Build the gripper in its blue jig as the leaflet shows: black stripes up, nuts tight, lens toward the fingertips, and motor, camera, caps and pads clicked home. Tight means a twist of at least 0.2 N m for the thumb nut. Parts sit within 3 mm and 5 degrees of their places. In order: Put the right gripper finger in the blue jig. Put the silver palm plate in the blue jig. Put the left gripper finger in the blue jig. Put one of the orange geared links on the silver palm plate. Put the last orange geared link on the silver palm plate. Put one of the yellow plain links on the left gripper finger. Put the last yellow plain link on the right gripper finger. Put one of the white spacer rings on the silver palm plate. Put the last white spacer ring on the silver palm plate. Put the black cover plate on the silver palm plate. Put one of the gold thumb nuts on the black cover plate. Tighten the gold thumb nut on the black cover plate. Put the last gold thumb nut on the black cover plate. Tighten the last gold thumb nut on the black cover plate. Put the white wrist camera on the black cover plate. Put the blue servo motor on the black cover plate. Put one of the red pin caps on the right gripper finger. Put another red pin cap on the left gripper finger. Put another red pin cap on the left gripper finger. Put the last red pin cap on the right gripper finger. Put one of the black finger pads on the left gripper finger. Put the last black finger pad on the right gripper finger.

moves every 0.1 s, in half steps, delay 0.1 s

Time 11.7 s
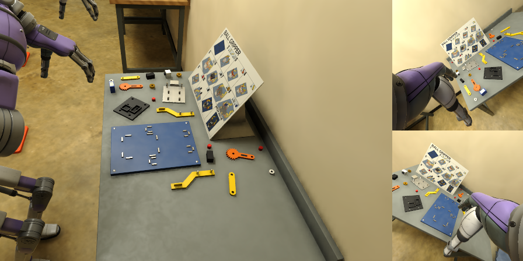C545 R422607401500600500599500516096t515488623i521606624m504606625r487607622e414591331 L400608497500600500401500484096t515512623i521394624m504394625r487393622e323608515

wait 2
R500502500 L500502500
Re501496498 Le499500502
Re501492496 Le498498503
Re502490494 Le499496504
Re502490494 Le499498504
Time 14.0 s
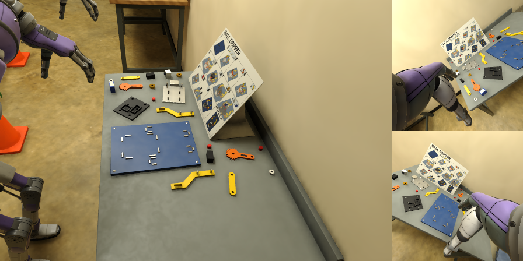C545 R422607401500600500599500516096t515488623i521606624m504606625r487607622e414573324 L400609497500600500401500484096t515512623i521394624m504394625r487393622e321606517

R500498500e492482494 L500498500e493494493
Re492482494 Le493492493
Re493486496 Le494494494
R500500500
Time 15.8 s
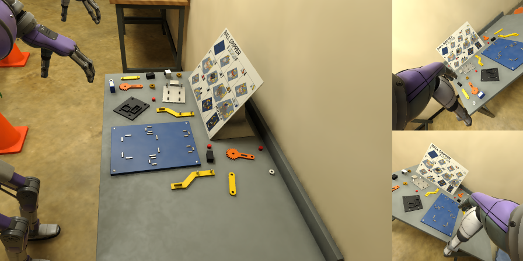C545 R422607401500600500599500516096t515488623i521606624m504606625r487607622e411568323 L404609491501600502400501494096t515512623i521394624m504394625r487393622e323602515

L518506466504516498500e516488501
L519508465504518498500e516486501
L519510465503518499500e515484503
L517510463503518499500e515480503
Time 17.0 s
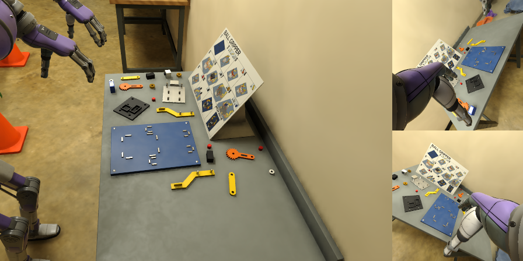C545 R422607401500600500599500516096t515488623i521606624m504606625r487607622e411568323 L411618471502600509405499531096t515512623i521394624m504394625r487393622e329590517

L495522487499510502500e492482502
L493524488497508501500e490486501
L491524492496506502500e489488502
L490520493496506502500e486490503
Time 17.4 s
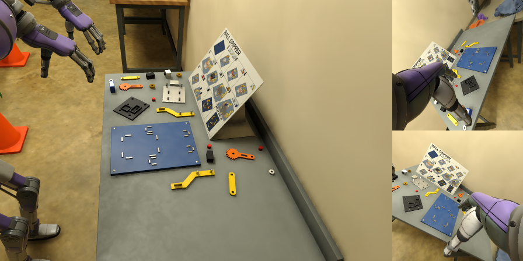C545 R422607401500600500599500516096t515488623i521606624m504606625r487607622e411568323 L410623468502600507407499538096t515512623i521394624m504394625r487393622e327587517

L490518493497506501500e489492502
L492520494497504501500e490496501
L492518494494502501500e492496502
L492516494494502501500e492494502
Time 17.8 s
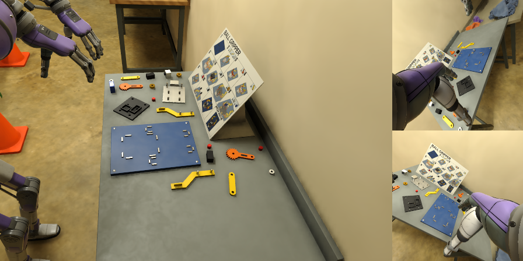C545 R422606401500600500599500516096t515488623i521606624m504606625r487607622e411568323 L408628467501600504409499542096t515512623i521394624m504394625r487393622e324585517

L493512496496504499500
L494510498497502501500
L494510498496500502500
L497508498
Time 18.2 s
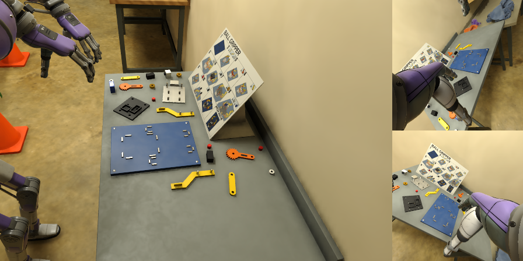C545 R422606401500600500599500516096t515488623i521606624m504606625r487607622e411568323 L407630466501600502410500543096t515512623i521394624m504394625r487393622e323584517

L498504499
L498502499498502499500
hold
L500500500500500500500
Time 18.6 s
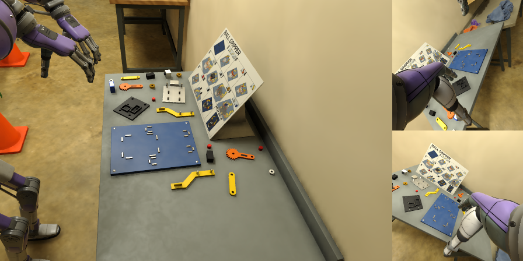C545 R422606401500600500599500516096t515488623i521606624m504606625r487607622e411568323 L406632465500600500410500544096t515512623i521394624m504394625r487393622e322585517

hold
hold
hold
R497502501501500503500
R493506500503500507500
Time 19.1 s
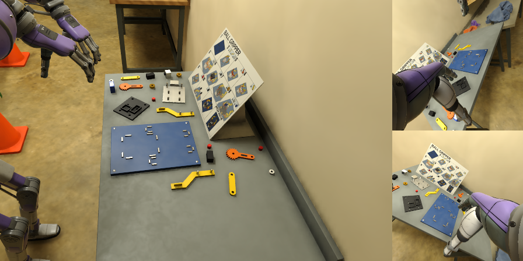C545 R422606401500600500599500516096t515488623i521606624m504606625r487607622e411568323 L406632465500600500410500544096t515512623i521394624m504394625r487393622e322585517

R486510503507502512500e498500489
R479516503511502519500e495498487
R471518504514504526500e494500484
R462518506516506530500e495504479
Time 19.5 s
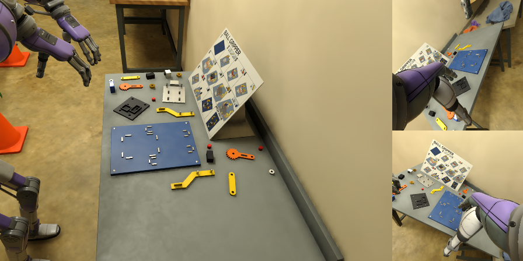C545 R418609402488599506598511515096t515488623i521606624m504606625r487607622e411568321 L406632465500600500410500544096t515512623i521394624m504394625r487393622e322585517

R456516509520508538500e492504476
R447514510523512545500e491506470
R443504512527516550500e489506471
R438494516529522558500e487506465
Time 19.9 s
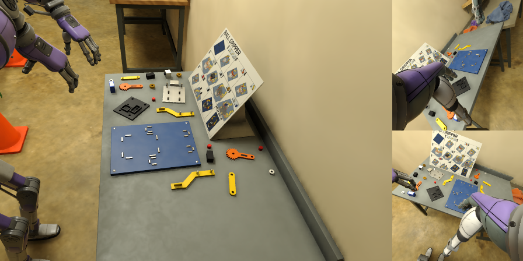C545 R405612405457586526590542510096t515488623i521606624m504606625r487607622e409569314 L406631465500600500410501544096t515512623i521394624m504394625r487393622e322584517

R437484518531526565500e486510464
R441470520533532568500e482508459
R448452523535538574500e480510458
R460436524536542580500e477510458
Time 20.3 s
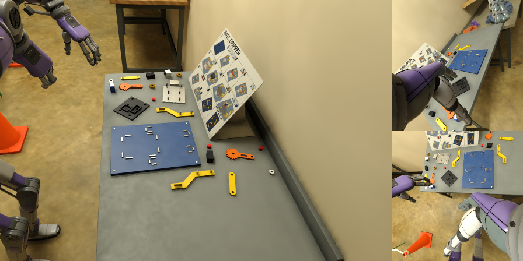C545 R392606410433552553565576507096t515488623i521606624m504606625r487607622e406570308 L406632465500600500410500544096t515512623i521394624m504394625r487393622e322585517

R480424523535548584500e474508456
R503412521535554591500e473512455
R529406515534558596500e471514457
R557408502534562600500e466514453
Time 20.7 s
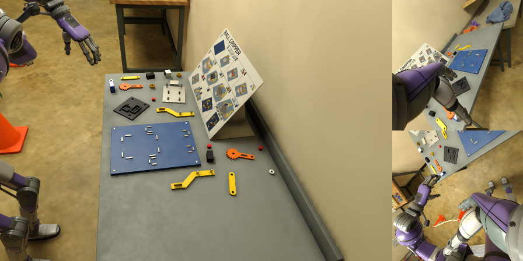C545 R390586416446492584509598516096t515488623i521606624m504606625r487607622e401572299 L406632465500600500410501544096t515512623i521394624m504394625r487393622e322584517

R583416488533564602500e466516458
R606428475532568606500e465516459
R621450456529568607500e462514460
R629478437529566607500e459512460
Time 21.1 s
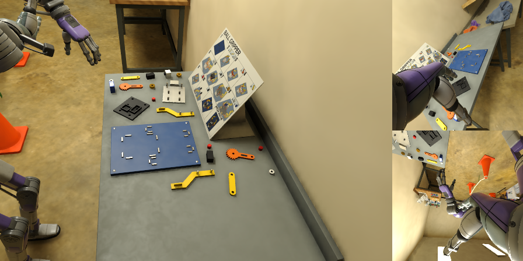C545 R412567413515454587453574547096t515488623i521606624m504606625r487607622e394575290 L406632465500600500410500544096t515512623i521394624m504394625r487393622e322585517

R630504421529566607500
R623532407528566606500
R608558397528564606500
R587578390527564603500e456516468
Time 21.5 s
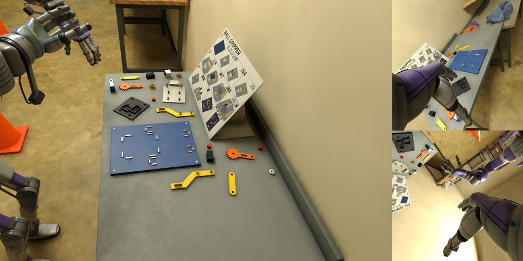C545 R442571394582481554448516584096t515488623i521606624m504606625r487607622e385577282 L406632465500600500410500544096t515512623i521394624m504394625r487393622e322584517

R562594390525562599500
R534602395524556593500
R511606399522554592500
R487602409520550586500
